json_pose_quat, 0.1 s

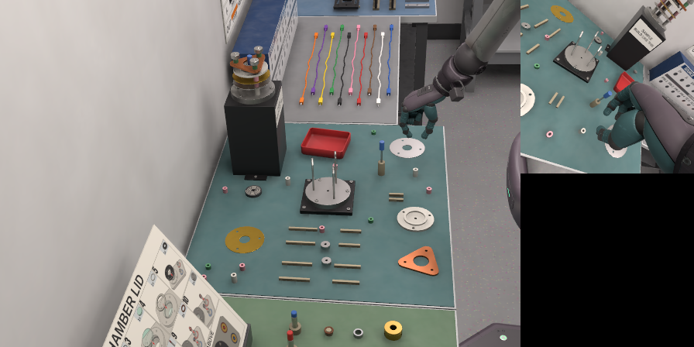R 364 -169 137, 0 0 -100, 100 0 0, 10, tips 15 29 123, 16 65 124, 6 43 73, -10 40 65, -21 39 58. Base. Camera 308 1378 1180, 23 -77 -60, -97 -23 -8
{"arm": {"position": [0.364, -0.169, 0.137], "rotation": [0.001, -0.707, -0.707, 0.001], "gripper": 0.010, "thumb": [0.015, 0.029, 0.123], "index": [0.016, 0.065, 0.124], "middle": [0.006, 0.043, 0.073], "ring": [-0.010, 0.040, 0.065], "little": [-0.021, 0.039, 0.058]}, "base": [0.000, 0.000, 0.000]}

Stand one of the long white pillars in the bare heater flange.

{"arm": {"gripper": 0.018, "thumb": [0.015, 0.023, 0.125], "index": [0.015, 0.071, 0.126], "middle": [0.006, 0.043, 0.074], "ring": [-0.010, 0.040, 0.067], "little": [-0.021, 0.039, 0.059]}}
